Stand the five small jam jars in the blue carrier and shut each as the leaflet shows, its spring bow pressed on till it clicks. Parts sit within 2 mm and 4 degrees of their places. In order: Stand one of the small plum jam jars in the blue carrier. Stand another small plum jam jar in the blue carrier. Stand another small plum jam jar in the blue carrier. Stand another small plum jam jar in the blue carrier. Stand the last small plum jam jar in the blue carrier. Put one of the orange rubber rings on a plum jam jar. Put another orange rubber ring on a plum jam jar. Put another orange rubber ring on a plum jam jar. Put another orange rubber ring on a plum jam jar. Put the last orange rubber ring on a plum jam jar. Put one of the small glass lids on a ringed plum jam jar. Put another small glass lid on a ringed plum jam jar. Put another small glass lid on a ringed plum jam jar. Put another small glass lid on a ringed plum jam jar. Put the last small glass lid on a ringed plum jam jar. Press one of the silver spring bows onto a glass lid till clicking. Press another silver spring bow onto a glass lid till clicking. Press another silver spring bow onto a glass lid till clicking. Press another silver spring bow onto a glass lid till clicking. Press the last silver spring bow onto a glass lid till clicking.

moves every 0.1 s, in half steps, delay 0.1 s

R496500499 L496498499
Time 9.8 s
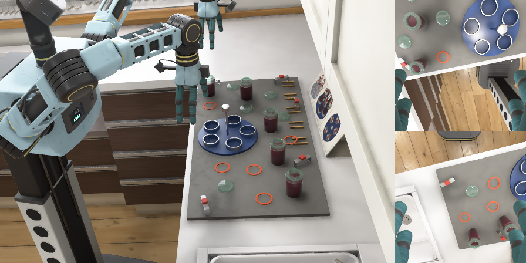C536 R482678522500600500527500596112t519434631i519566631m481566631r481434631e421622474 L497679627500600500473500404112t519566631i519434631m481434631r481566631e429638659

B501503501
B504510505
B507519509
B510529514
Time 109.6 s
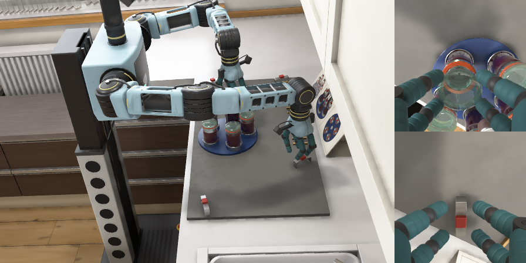C536 R559746547500600500454500589026t519479631i519521631m481521631r481479631e484682530 L511731612500600500557500418033t519524631i519475631m481473631r481526631e494682686

R495536503 L499534502500502500500r500489497
R495542503 L499538502m500510498
R496532501501502498500 L498530501i500510498
R498518501 L498514501500500500500
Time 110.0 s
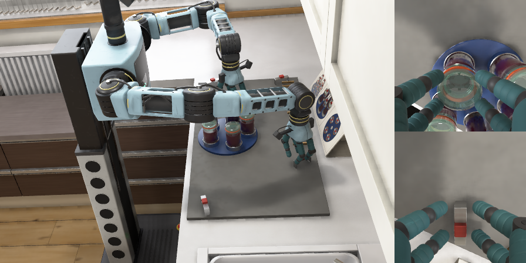C536 R559752548500600500455500589026t519479631i519521631m481521631r481479631e485684531 L512736612500600500557500418032t519524630i519475630m481473631r481525631e494684686

R496508501
R496500501500500500500
hold
R498498501t500505500i500495500m500495500r500505500 L498500501t500496499i500507498m500508498r500492498
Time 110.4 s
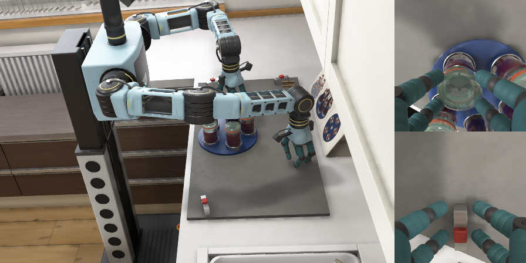C536 R559753548500600500455500589026t519479631i519521631m481521631r481479631e485685530 L511737612500600500557500418032t519524630i519475631m481473631r481525631e494685687

Lt500499500i500502500m500503500r500497500
Rt500505500i500494500m500495500r500505500 Lt500501500i500499500m500499500r500501500
Rt500505500i500494500m500495500r500505500 Lt500503500i500497500m500497500r500503500
Rt500505500i500494500m500495500r500505500 Lt500505500i500495500m500495500r500505500
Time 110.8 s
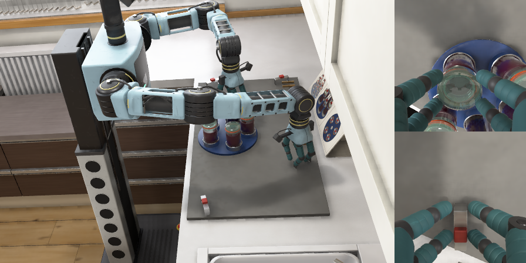C536 R559753548500600500455500589013t519485631i519515631m481515631r481484631e485685531 L511737612500600500557500418036t519525631i519473631m481471631r481527631e494685687

Rt500505500m500497500r500502500 Lt500507500i500494500m500494500r500506500
Rt500502499i500496498m500495498r500505498 Li500496500m500498500r500504500
Rt500504498i500493496m500490496r500510496 Lr500502500
Rt500503498i500493497 L499496502
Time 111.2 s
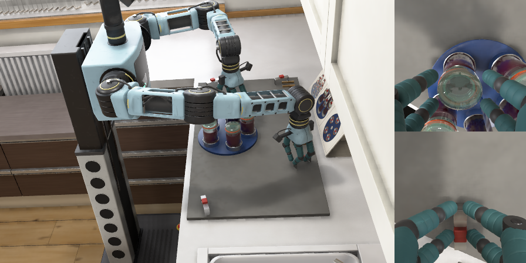C536 R559753548500600500455500589004t519490631i519510630m481514631r481486631e485685531 L511737612500600500557500418047t519532631i519468631m481467631r481532631e494685687

Ri500495498 L498480501
R496496501 L495464509
R493482502500498500500 L488462538500502500500
R488466505500494500500 L479472571500504500500t500494500i500506500m500506500r500494500
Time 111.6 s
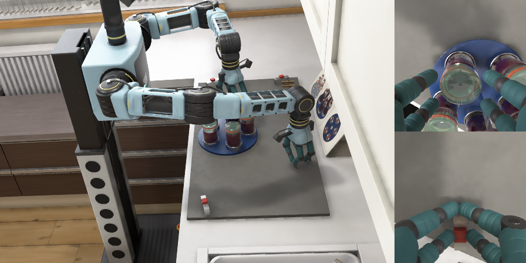C536 R559753548500600500455500589000t519492629i519506628m481514631r481486631e485685531 L511734613500600500557500418048t519532631i519468631m481467631r481532631e494684687

R469450516500486500500 L469486599500506500500t500499500i500502500m500502500r500498500
R445440529500474500500 L465496613500506500500t500496500i500508499m500508499r500492499
R422436537500466500500e464446443 L462504618502506501500t500496500i500505500m500505500r500495500
R410436542500460500500 L462508618502508501500i500505500m500505500r500495500
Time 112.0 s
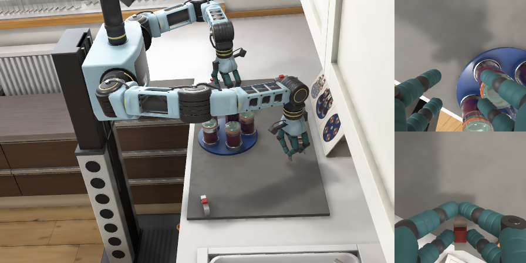C536 R553745551501600500446501584000t519491629i519505628m481514631r481486631e482680525 L507731630501600499554499416039t519529631i519473631m481473631r481527631e489683701

R403438544499460502500 L462512616501508502500t500496500i500504500m500505500r500495500
R403440546501458502500 L464514617501508502500t500496500
R401442546501458502500 L464518617501506502500t500500501i500501500m500501500r500499500
R401446546501458502500 L464520617502506501500t500497500i500506499m500506499r500494499
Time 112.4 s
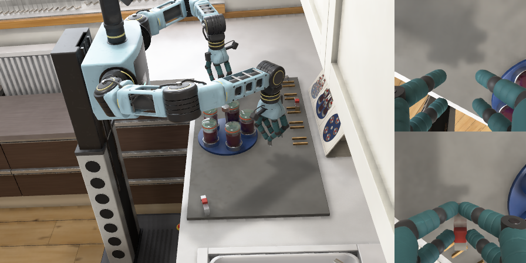C536 R537734558501600500427501568000t519491629i519505628m481514631r481486631e474671516 L500733650500600499550499413029t519523631i519478631m481478631r481522631e477685720

R398448547499458502500 L465524615502506501500i500501500m500501500r500499500
R396452547499458504500 L465530613502508501500t500496499i500504499m500505499r500495499
R396456549499458504500 L466536605t500499500i500499500m500499500r500502500
R394462548501458504500e480478490 L470540596502506501500i500499501
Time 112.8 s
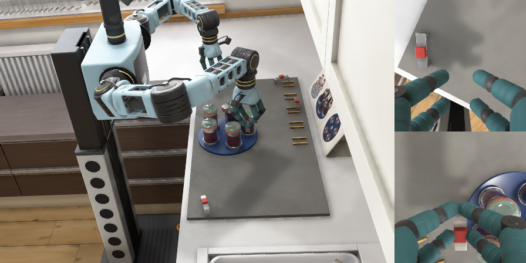C536 R519725567502600499412502548000t519491629i519505628m481514631r481486631e468667510 L495738670501600499546499411024t519520631i519481630m481481630r481519630e457687734

R393470550501458502500 L476538572502506501500m500498501
R391480549501458502500 L483534549
R397498545499460502500 L489522526
R409516540499462504500
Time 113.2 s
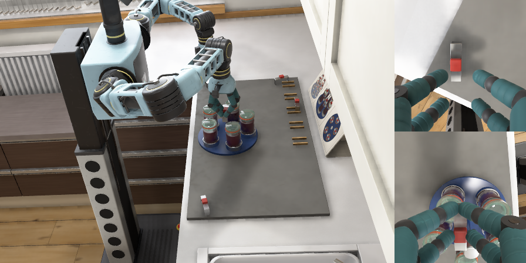C536 R499721576502600499402502521000t519491629i519505628m481514631r481486631e464663508 L491745683500600499544499410025t519521631i519479631m481479631r481521631e440688740

R432530529501468504500 L498502501502500501500
R455536521501476502500
R475528510501486502500
hold
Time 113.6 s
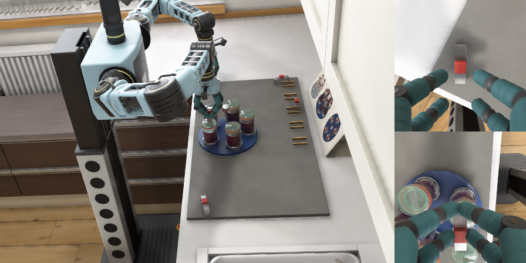C536 R490725581501600499400501506000t519491629i519505628m481514631r481486631e465664508 L491746683500600500544500410026t519521631i519479631m481479631r481521631e440688740

hold
hold
hold
R498504499500502500500 L498518499
R499512498 L498536499500502500500
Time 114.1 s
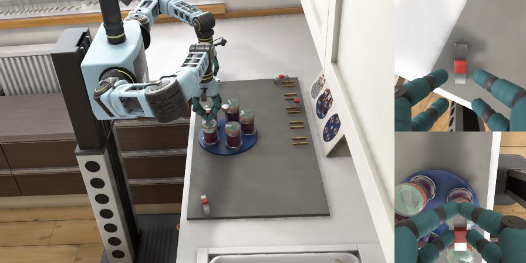C536 R489727581500600500400500505000t519491629i519505628m481514631r481486631e466664508 L491746683500600500544500410026t519521631i519479631m481479631r481521631e440688740

R499522498502502501500 L498544499
R499528498 L498534499
R498530499e504504501 L498520499
R498528499e505504503 Lt500495500i500506500m500506500r500496501
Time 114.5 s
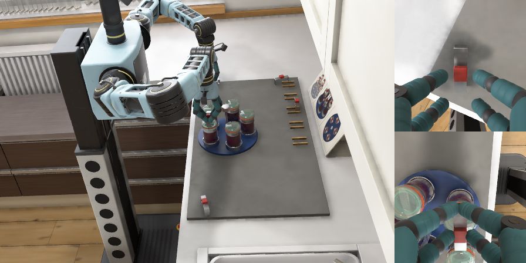C536 R489730581500600500400500506000t519491629i519505628m481514631r481486631e466666508 L491752683500600500543500410025t519521631i519479631m481479631r481521631e441689740

R498524499
R498520499 Lt500495500i500506500m500506500r500496500
R496512499 Lt500495500i500506500m500506500r500495500
Rm500491496 L498496499t500495500i500506500m500506500r500494500
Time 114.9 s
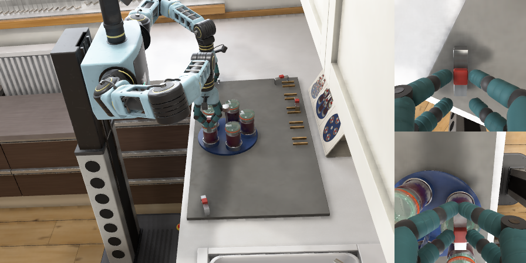C536 R489734581500600500400500506000t519491629i519505628m481514631r481486631e467667509 L491753683500600500543500410015t519516631i519484631m481484631r481518631e440689740

R499494498 L498488499t500501500i500501500m500504500
R498484499 L498478499t500498499i500503498r500499499
R498482499 L498470499t500495498i500509497m500505498r500495498
L496470499t500491497i500513495m500509496r500491496
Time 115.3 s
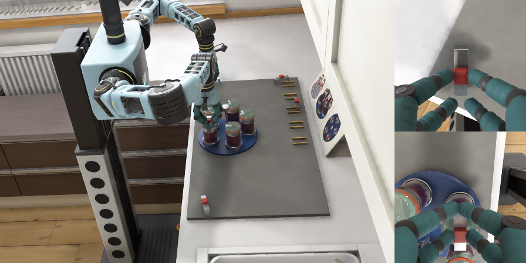C536 R489734581500600500400500506000t519491629i519505628m481514631r481486631e467666508 L491751683500600500543500410013t519515631i519486632m481490631r481513631e440688740

L496480499r500492497
hold
L499496498
hold
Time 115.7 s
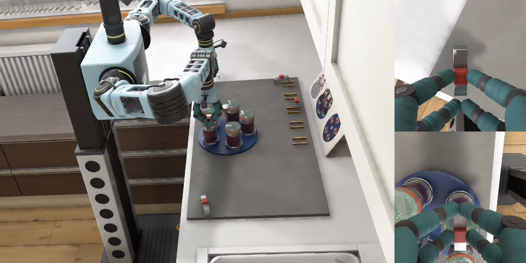C536 R489733581500600500400500506000t519491629i519505628m481514631r481486631e467666508 L490748683500600500543500410011t519514631i519487631m481495629r481508629e440688740

hold
hold
hold
R498506499 L502494484500494500500
R498512499 L507488465500486500500
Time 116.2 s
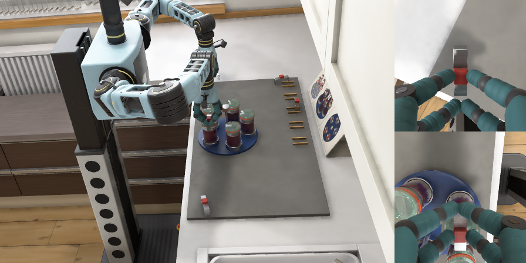C536 R489733581500600500400500506000t519491629i519505628m481514631r481486631e467666508 L491748683500600500543500410011t519514631i519487631m481495629r481508629e440688740

L515478438500474500500
R499504498i500499499 L520470416500466500500e595500470
Rt500498500i500503500m500495497r500506497 L525460401500460500500e609494457
R499496498t500492501i500510502m500502499r500499499 L525456391500456500500e618490441
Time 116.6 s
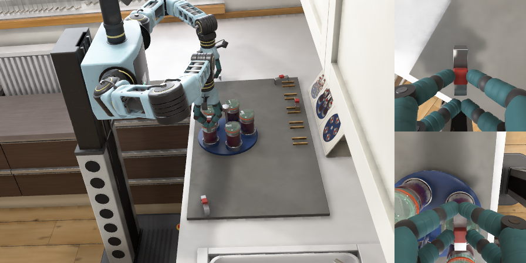C536 R489734581500600500400500506000t519491629i519505628m481514631r481486631e467667509 L493745674500600500554500416011t519514631i519487631m481495629r481508629e450689737

R499478498t500488502i500514503m500506500r500494500e498500499 L526452387500454500500e614486429
R498462493i500512502m500507500r500493500e489488495 L526452387500454500500e607482419
R493466465500498500500m500506501r500494501e466492472 L526450387499454498500
R490486431500494500500m500503500r500497500 L526450387499454498500
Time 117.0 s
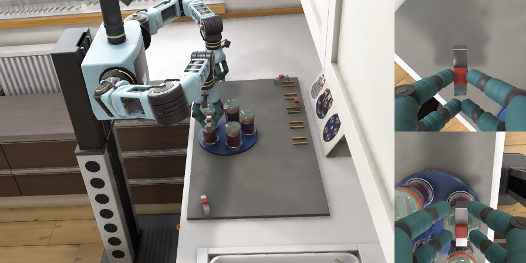C536 R489731580500600500400500506022t519480631i519518631m481520631r481481631e465666507 L499736653499600501577501437011t519514631i519487631m481495629r481508629e475685722

R485510401500490500500 L527452385499454498500
R486528384500488500500 L525454383500454500500
R485538378498486499500m500499500 L527458383498454499500
R483542377498486499500 L527464383498454499500
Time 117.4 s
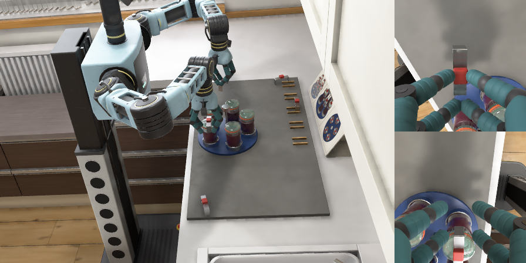C536 R488731566500600501400500501025t519479631i519521631m481522631r481479631e454671497 L504728635500600501590501457011t519514631i519487631m481495629r481508629e486682708

R483540379498486499500 L528476389499456498500
R483540379498488501500 L525490399499460498500
R485538378498488501500 L519506422499466498500t500497499i500506498m500505498r500495498
R485536378496488501500 L515518446499474498500
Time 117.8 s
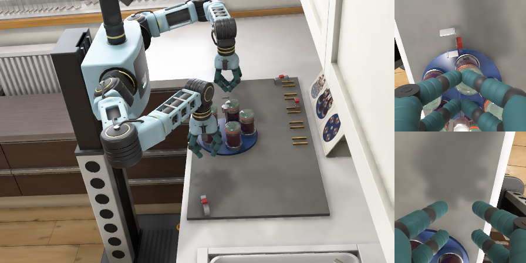C536 R485740541500600502400500492025t519479631i519521631m481521631r481479631e428685487 L509723613499600501599501486000t519508629i519495629m481495629r481508629e494678685

R486530384496486499500 L507518473t500503501i500497501m500498501r500502501
R485524393496488499500 Lt500499500i500502499m500502499r500497499
R487518411496490499500e442532507 Lt500497499i500505498m500506497r500494498
R489512433e461524506 Lm500506497
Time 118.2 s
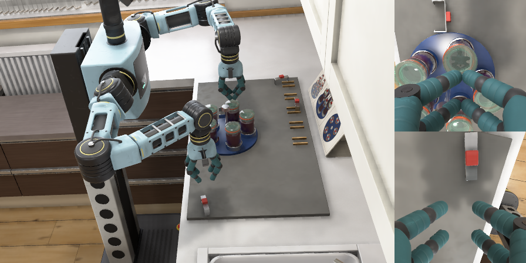C536 R484744523500600501401500485025t519479631i519521631m481521631r481479631e416690486 L511726607500600501600500495000t519509630i519494629m481494630r481508629e495679681

R494506459498496499500
Lt500503502i500495503m500496502r500504502
Lt500500501i500500501m500501500r500499500
R498498501 Lt500496499i500505498m500506498r500494498
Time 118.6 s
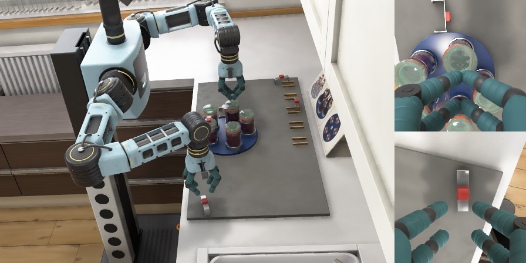C536 R483746514500600501402500482025t519479631i519521631m481521631r481479631e410693487 L511726607500600500600500494000t519510630i519494630m481493630r481509630e495679682

Lt500500501i500496501m500497501r500501501
hold
hold
R499498504
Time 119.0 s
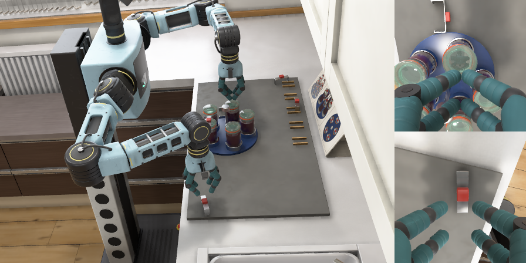C536 R482746514500600501402500482025t519479631i519521631m481521631r481479631e410694487 L511726607500600500600500494001t519509631i519492631m481492630r481509630e495679682

L499498504
Lr500501500
R499498504
hold
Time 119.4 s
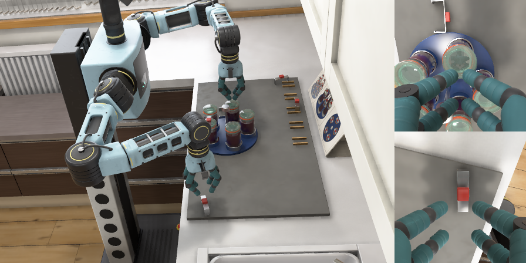C536 R483746514500600501402500482025t519479631i519521631m481521631r481479631e411693487 L511726607500600500600500494004t519510632i519490631m481491631r481509631e495679682

hold
hold
L496504524500506500500t500511499i500489500m500488500r500511500
L491508549498512499500
L486512581498522499500m500491500
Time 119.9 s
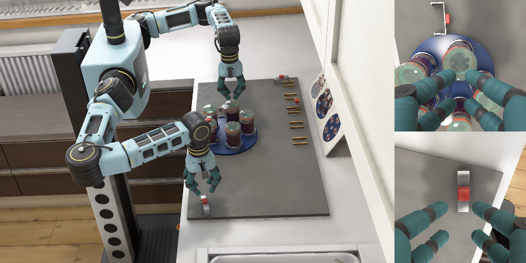C536 R483746514500600501402500482025t519479631i519521631m481521631r481479631e411693487 L511726609500600500600500493014t519516631i519485631m481485631r481515631e495679683

L482516605500530500500t500503500
L480520621502536501500
L480522627501538502500
L480522627501540502500
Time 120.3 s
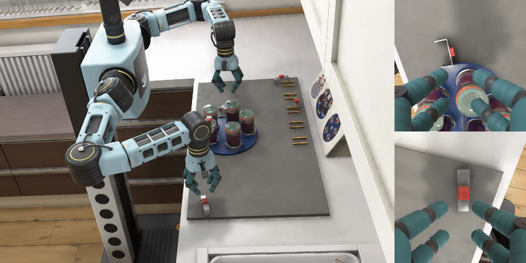C536 R483746514500600501402500482025t519479631i519521631m481521631r481479631e411693487 L508730630501600499596499472025t519521631i519479631m481479631r481521631e488682704

L480520627501540502500
L479516623502538501500
R498498501 L479512615502534501500
L483508593502528501500
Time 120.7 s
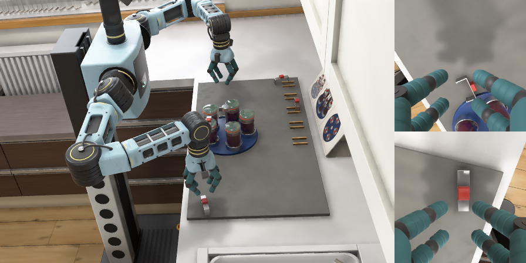C536 R483746514500600501402500482025t519479631i519521631m481521631r481479631e411693487 L505733649500600499588499453026t519521631i519479631m481479631r481521631e479685718

L487506571502522501500
L493502542
hold
L498500506
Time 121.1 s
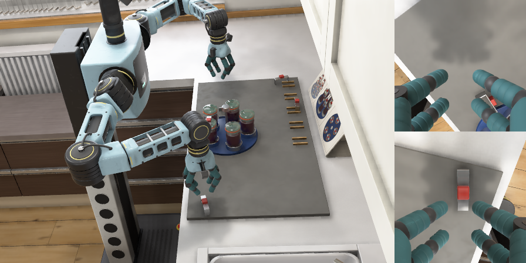C536 R483746515500600500402500482025t519479631i519521631m481521631r481479631e411693487 L503734660500600500582499442026t519521631i519479631m481479631r481521631e468686728

hold
hold
L497504495500508500500i500501500m500501500r500499500
L500510485500518500500t500496499i500506498m500506498r500494498e513498489
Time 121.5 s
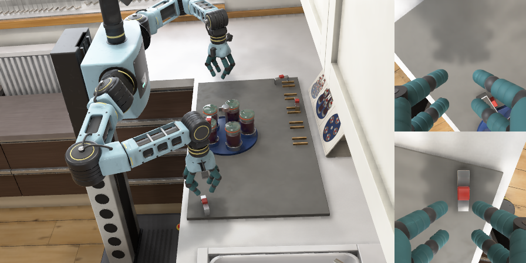C536 R483746514500600500402500482025t519479631i519521631m481521631r481479631e411693487 L503734660500600500582500442026t519521631i519479631m481479631r481521631e468686728

L500520475500530500500t499500500i500501500m500501500r500499500e521502483
L503526468500538500500t500497499i500505499m500505499r500496499e527502478
L502530461500544500500t500501501i500499501m500499501r500501501
L503530459500546500500t500497499i500504499m500504499r500496499
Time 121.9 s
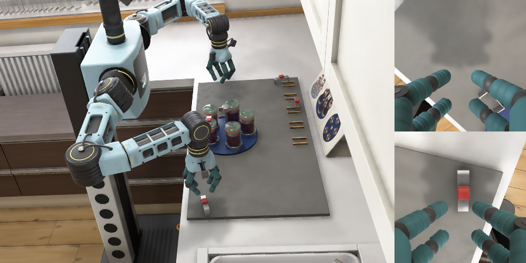C536 R483746514500600500402500482025t519479631i519521631m481521631r481479631e411693487 L504738656500600500570500428020t518519630i519483630m481483630r481518630e471686726

L501530459498546499500t500500501i500498501m500498501r500502501
L500528461498546499500
L500530461498546499500
L502530461498548499500
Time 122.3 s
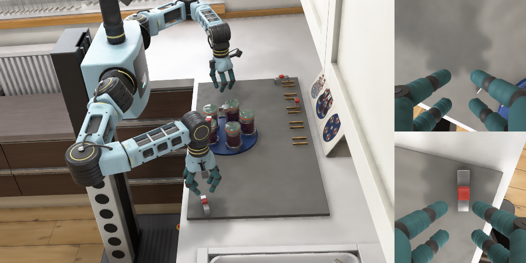C536 R483746514500600500402500482025t519479631i519521631m481521631r481479631e411693487 L504743648499600500547501412020t518519631i519482631m481482631r481518631e477688720

L503532459498548499500i500499500m500499500
L502532461499546498500
L501532465499544498500
L500530469499540498500
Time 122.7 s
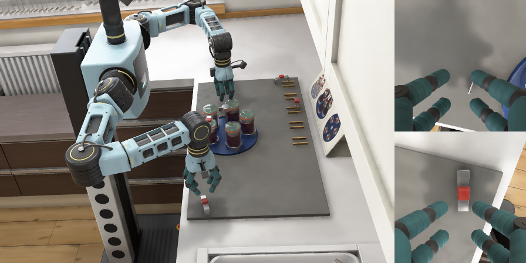C536 R483746514500600500402500482025t519479631i519521631m481521631r481479631e411693487 L505749641499600500519500402022t518519631i519481631m481481631r481519631e481691715

L500526477500534500500
L500524485500526500500
L498528493
L498532499
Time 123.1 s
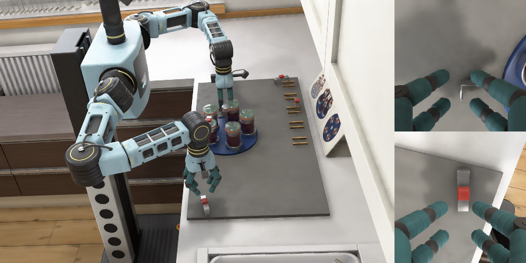C536 R483746514500600500402500482025t519479631i519521631m481521631r481479631e411693487 L505754637500600501499501400022t518519631i519481631m481481631r481519631e484693710

L498530501
L498524501
L498514501
hold
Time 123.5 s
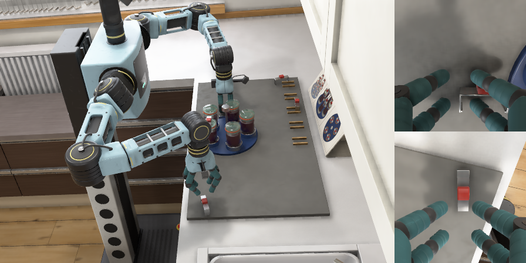C536 R483746514500600501402500482025t519479631i519521631m481521631r481479631e411693487 L505759637500600500498500400022t518519631i519481631m481481631r481519631e484695710

hold
Lt500494500i500505500m500505500r500495500
hold
Lt500494500i500506500m500505500r500495500
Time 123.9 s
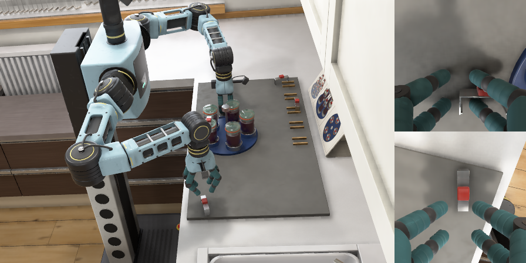C536 R483746514500600501402500482025t519479631i519521631m481521631r481479631e411693487 L505759637500600500498500400016t518516631i519483631m481483631r481517631e484696710

Lt500494500i500506500m500505500r500495500
Lt500494500i500506500m500505500r500495500
Lt500494500i500506500m500505500r500495500
Lt500495500i500506500m500505500r500495500
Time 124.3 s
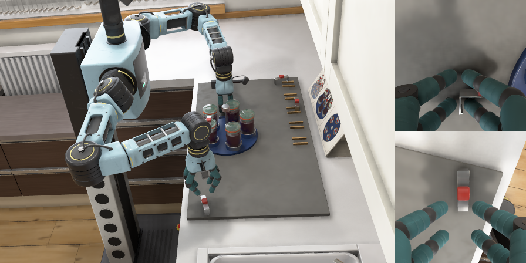C536 R483746514500600501402500482025t519479631i519521631m481521631r481479631e411693487 L505759637500600500498500400002t518508632i519490631m481489631r481511631e484696710

Li500505500m500505500r500495500
Lt500498499i500502499
Lt500495498i500506497m500505498r500495498
Lt500492496i500511495m500509495r500491495
Li500511495m500509495r500491495
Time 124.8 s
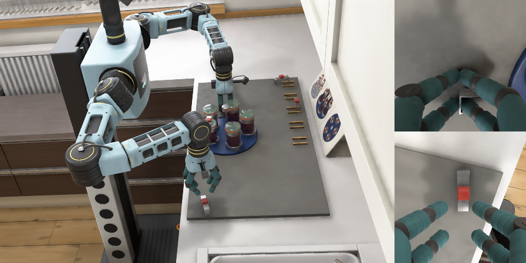C536 R483746514500600501402500482025t519479631i519521631m481521631r481479631e411693487 L505759637500600500498500400000t518505632i519492632m481492632r481508632e484696710

hold
L499498512
L500496525
L500496539
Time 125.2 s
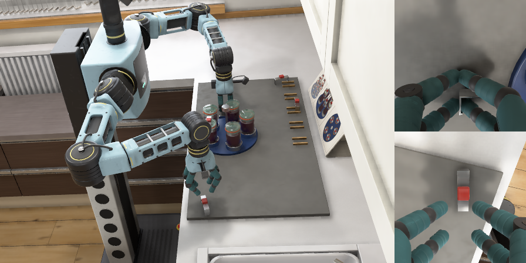C536 R483746514500600501402500482025t519479631i519521631m481521631r481479631e411693487 L505759637500600500498500400000t518504631i519493631m481493631r481507631e484696710

L500498548
L498500545
L498502537
L498502522t500498498i500506497m500504498r500496498
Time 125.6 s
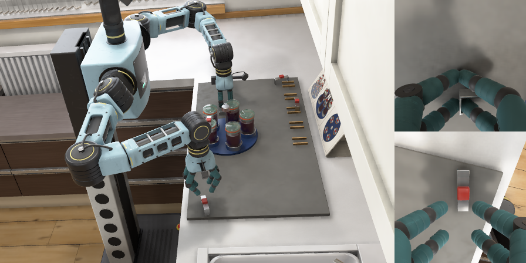C536 R483746514500600501402500482025t519479631i519521631m481521631r481479631e411693487 L506759644500600500498500400000t518504631i519493631m481493631r481507631e480695716

Lt500506500i500498499m500497500r500503500
Lt500511500i500492500m500492500r500508500
Li500491500m500491500r500509500
hold
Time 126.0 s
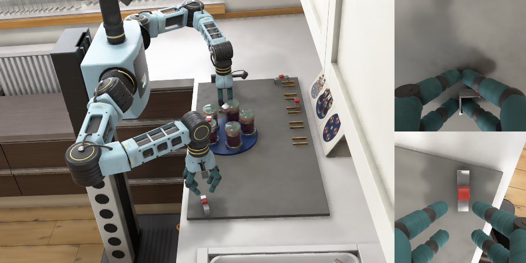C536 R483746514500600501402500482025t519479631i519521631m481521631r481479631e411693487 L506759647500600500498500400007t518512631i519489631m481489631r481512631e478695718

Lr500503500
Lm500499500
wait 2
L498496501t500502500i500498500m500498500r500502500
L498480501
